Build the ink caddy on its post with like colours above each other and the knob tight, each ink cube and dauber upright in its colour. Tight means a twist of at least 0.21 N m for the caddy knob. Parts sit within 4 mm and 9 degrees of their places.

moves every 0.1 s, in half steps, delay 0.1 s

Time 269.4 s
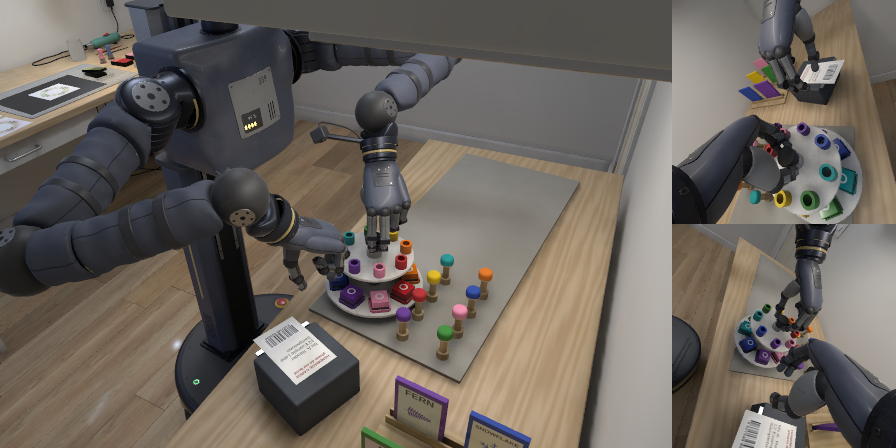C535 R486633402500600500584500554032t515523624i524570625m507571625r490540566l479539559e391605383 L511638432500600500496500600023t519473624i524433625m506436624r490457556l478458551e555580524

L498498498500518500500
L496498501500516500500
L496498501500514500500t495469487
L496498499500510500500
L496498501500506500500
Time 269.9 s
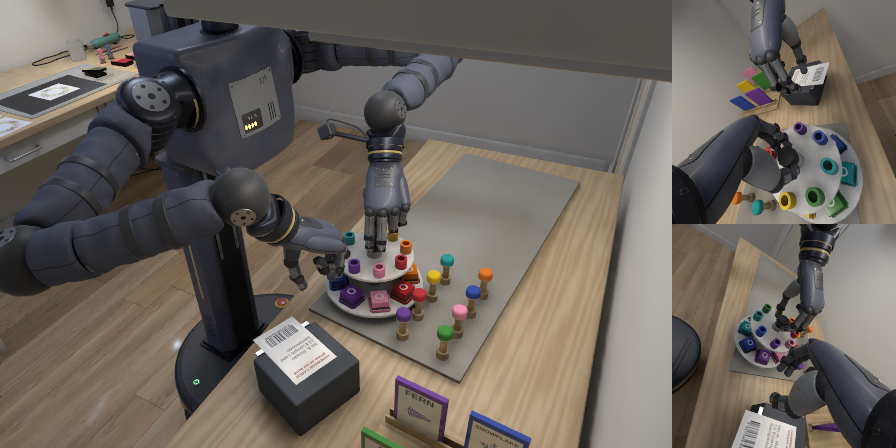C535 R486633402500600500584500554032t515523624i524570625m507571625r490540566l479539559e391605383 L512638432500600500509500600022t521473624i524433625m506437624r490457556l478458551e555581525

Lt493469488
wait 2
Lt494474490i498515495m500509496
Lt496489497i499506498m500504498
Lt500501500i500499500m500499500
Lt500502500i500498500m500498500
Lt500503500i500497500m500497500
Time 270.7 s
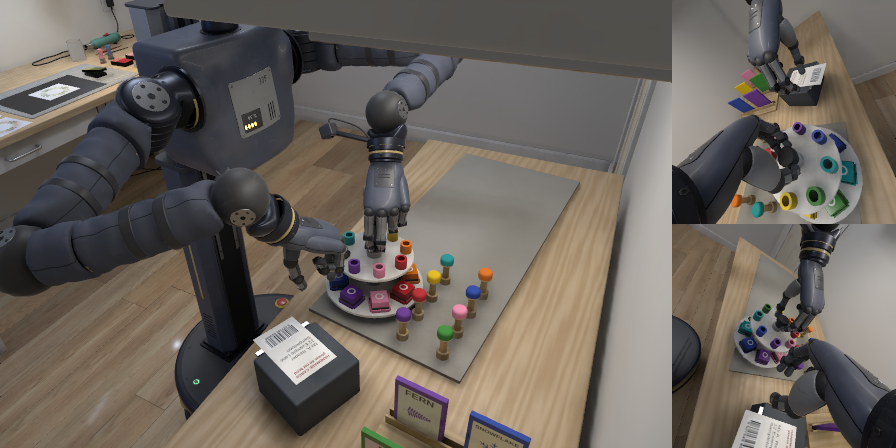C535 R486633402500600500584500554032t515523624i524570625m507571625r490540566l479539559e391605383 L511638432500600500510500599026t521475624i524431625m505435625r490457556l478458551e555581525

L498500500500502500500t500503500i500496500m500496500
Lt497507500i500494500m501492500r500500503l501502502
L500500500t496506500i500497500m501492500r500501504l501503503
Lt496503500r500502507l500502505
Lt497501500
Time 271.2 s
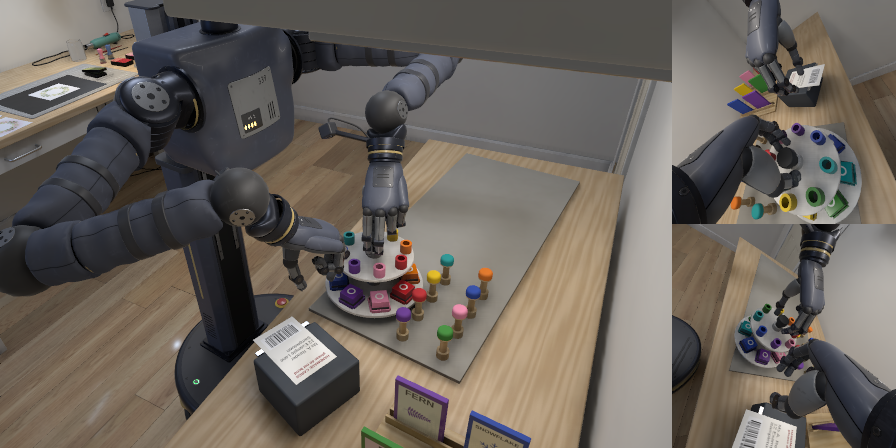C535 R485633402500600500584500554032t515523624i524570625m507571625r490540566l479539559e391605383 L511638432500600500511500599040t517481624i524426625m506426625r490459560l479461554e555581525

Lt498500500r500500503l500501503
Lr500500502l501500502
L502500502i499500500r500500502
Ll500500502
Lr500500502
Rt500501500i500499500m500499500 L498498500
R504500499500502500500 L498494500e498490498
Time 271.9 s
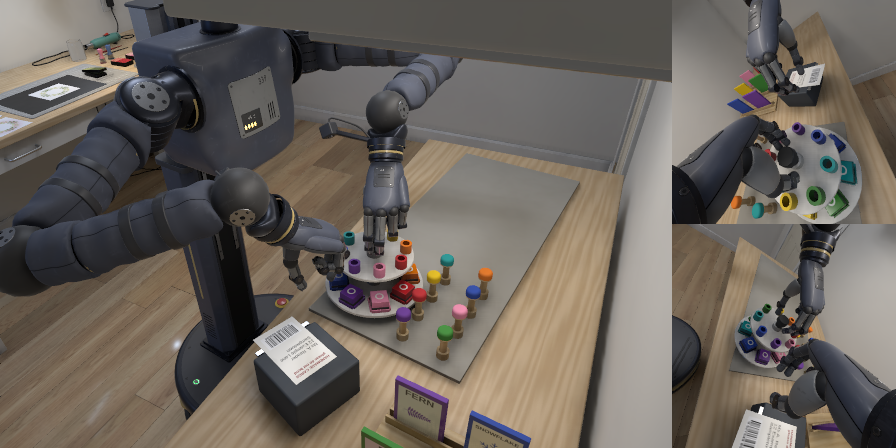C535 R485633402500600500584500554032t515523624i524570625m507571625r490540566l479539559e391605383 L511638432500600500511500599041t516481624i523426625m506425625r490459566l479462559e555581525

R510498500500504500500 L498488500
R522498499502506500500 L498480500
R535498500502506498500 L499468504
R549504501502508498500 L503470520
R560508501500512498500 L505476538500498500500
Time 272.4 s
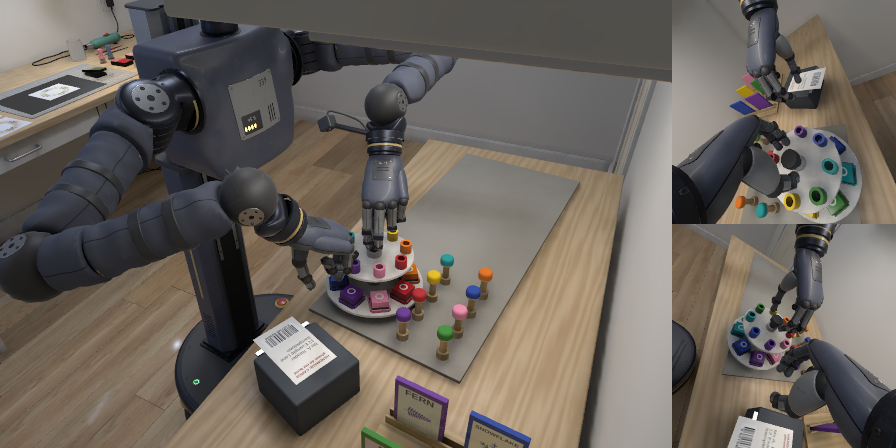C535 R491633402501600501586499551030t515524624i524569625m507570625r490540566l479539559e398608382 L511632432500600500511500599041t516481624i523426625m506425625r490459566l478462559e555577527

R566516499500512498500 L509486555500496500500
R566526499500512498500e551518500 L511494567500494500500
R563530498502510498500 L509500574500494500500
R561530496502510498500 L507502576500494500500e510496572
R557532497500508498500 L507508574500494500500e508498572
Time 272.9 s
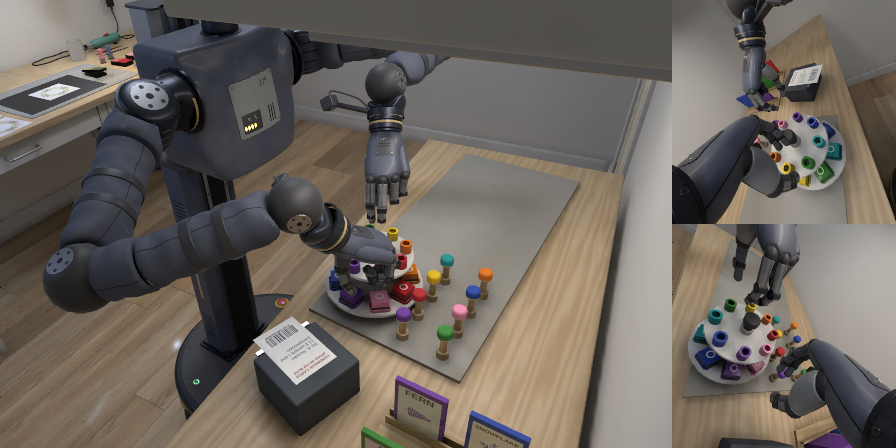C535 R508639402502600502591497541030t515524624i524569625m507570625r490540566l479539559e412614382 L513630449500600499507501600041t516481624i523426625m506425625r490459566l478462559e559576543

R555532498499508496500 L506514572502494502500
R545532500499508496500 L505522567502496502500
R535532500500506498500 L503530559502496500500
R520530499 L503538549500496500500
R508528498 L503544540
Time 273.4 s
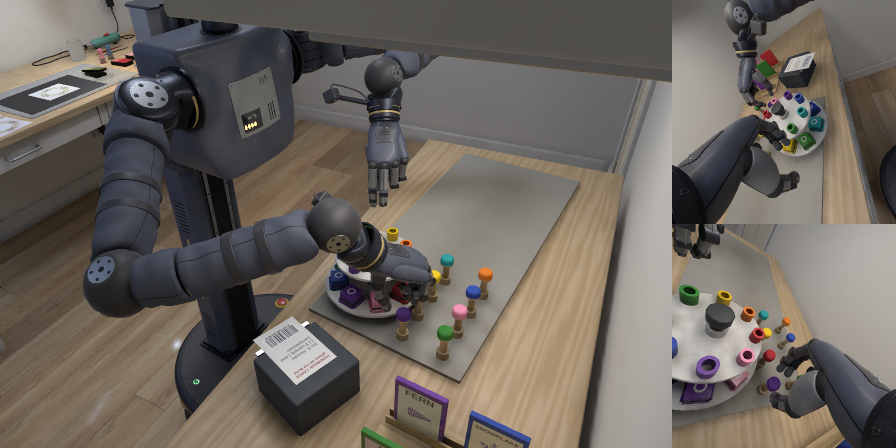C535 R520648401504600502593496535030t515524624i524569625m507570625r490540566l479539559e420618385 L515635466500600500502500600041t516481624i523426625m506425625r490459566l478462559e559580559

R502524500 L502548534500498500500
R500520500 L503546530502498500500
R498518500 L501544524502498500500
R498516500 L500540518500498500500
R500510500 L501532514
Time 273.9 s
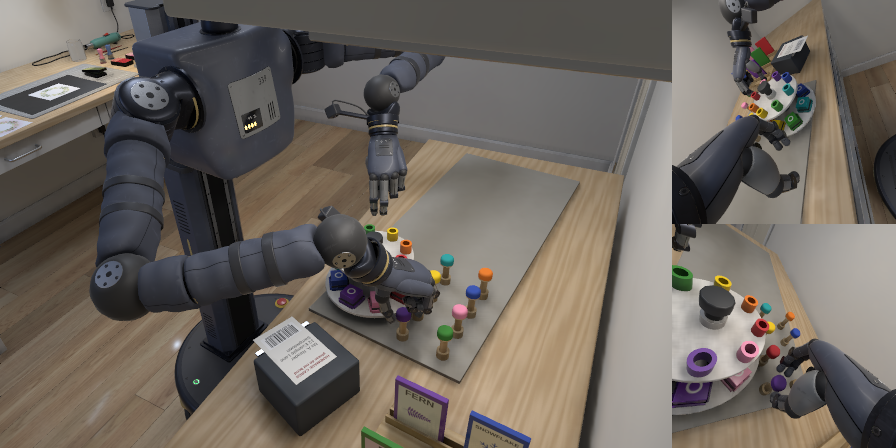C535 R521654401504600502593496535030t515524624i524569625m507570625r490540566l479539559e419620385 L515648474500600500500500600041t516481624i523426625m506425625r490459566l478462559e559588567

L502520510e498506509
L501510506
hold
hold
hold
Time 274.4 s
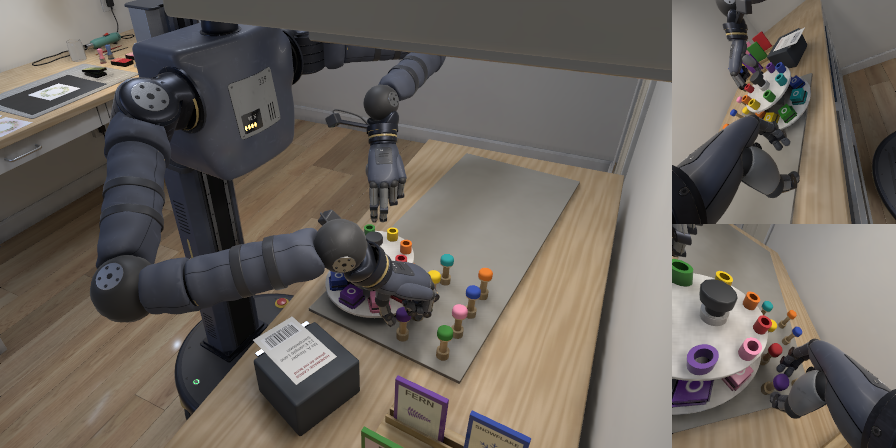C535 R521654401504600501593496535030t515524624i524569625m507570625r490540566l479539559e420621385 L516651476500600500500500600041t516481624i523426625m506425625r490459566l478462559e558589568

Rt500505500i500495500m500496500
hold
Rt500505500i500494500m500496500
Rt500504500i500494500m500496500
Rt500499500i500499500m500496501
Rt500499500m500496501
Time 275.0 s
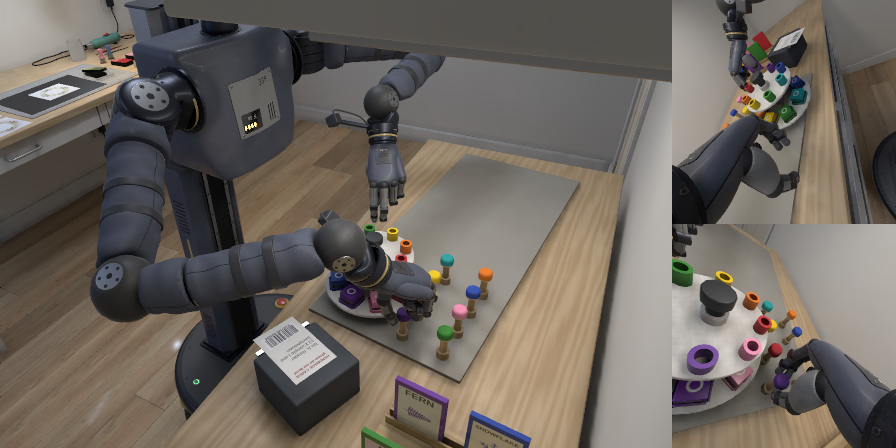C535 R521654401504600501593496535020t515528625i524563626m507564625r490540566l479539559e420621385 L516651476500600500500500600041t516481624i523426625m506425625r490459566l478462559e559589568

Rm500495500
Rt500507499i499495499m500498499
Rt501513497i499493499m500497498r500500497l500501498
Rt501514497l501500497 L500500500
Rt501514496i499493498m499496498r500500497
